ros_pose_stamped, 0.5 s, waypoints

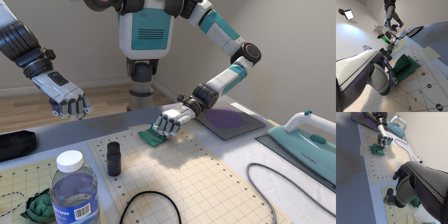R 359 -362 99, 0 -1 -100, 67 74 0, 13, tips 17 26 104, 17 70 105, 7 36 87, -9 31 78, -18 32 70. L 427 -122 13, 11 -49 -87, -20 84 -50, 0, tips 17 -40 102, 20 -53 103, 7 -33 70, -8 -28 64, -17 -31 57. Camera 900 -408 407, -74 48 -47, 50 86 9
right_pose: {position: {x: 0.3588, y: -0.3624, z: 0.0993}, orientation: {x: 0.359, y: 0.933, z: -0.002, w: 0.003}}
right_gripper: {position: 0.0126}
right_thumb: {thumb_x: 0.0170, thumb_y: 0.0256, thumb_z: 0.1040}
right_index: {index_x: 0.0172, index_y: 0.0702, index_z: 0.1055}
right_middle: {middle_x: 0.0065, middle_y: 0.0362, middle_z: 0.0870}
right_ring: {ring_x: -0.0087, ring_y: 0.0313, ring_z: 0.0785}
right_little: {little_x: -0.0176, little_y: 0.0320, little_z: 0.0698}
left_pose: {position: {x: 0.4272, y: -0.1224, z: 0.0128}, orientation: {x: -0.110, y: 0.960, z: -0.257, w: 0.030}}
left_gripper: {position: 0.0000}
left_thumb: {thumb_x: 0.0174, thumb_y: -0.0399, thumb_z: 0.1021}
left_index: {index_x: 0.0197, index_y: -0.0534, index_z: 0.1026}
left_middle: {middle_x: 0.0070, middle_y: -0.0327, middle_z: 0.0701}
left_ring: {ring_x: -0.0081, ring_y: -0.0284, ring_z: 0.0640}
left_little: {little_x: -0.0174, little_y: -0.0306, little_z: 0.0568}

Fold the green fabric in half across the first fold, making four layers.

right_pose: {position: {x: 0.3611, y: -0.3617, z: 0.0994}, orientation: {x: 0.358, y: 0.934, z: -0.002, w: 0.003}}
right_gripper: {position: 0.0130}
right_thumb: {thumb_x: 0.0166, thumb_y: 0.0257, thumb_z: 0.1039}
right_index: {index_x: 0.0172, index_y: 0.0705, index_z: 0.1056}
right_middle: {middle_x: 0.0057, middle_y: 0.0364, middle_z: 0.0871}
right_ring: {ring_x: -0.0087, ring_y: 0.0318, ring_z: 0.0769}
right_little: {little_x: -0.0174, little_y: 0.0323, little_z: 0.0708}
left_pose: {position: {x: 0.4292, y: -0.1218, z: 0.0126}, orientation: {x: -0.112, y: 0.959, z: -0.257, w: 0.030}}
left_thumb: {thumb_x: 0.0212, thumb_y: -0.0598, thumb_z: 0.0884}
left_index: {index_x: 0.0246, index_y: -0.0355, index_z: 0.0867}
left_middle: {middle_x: 0.0070, middle_y: -0.0328, middle_z: 0.0701}
left_ring: {ring_x: -0.0086, ring_y: -0.0286, ring_z: 0.0625}
left_little: {little_x: -0.0164, little_y: -0.0308, little_z: 0.0581}
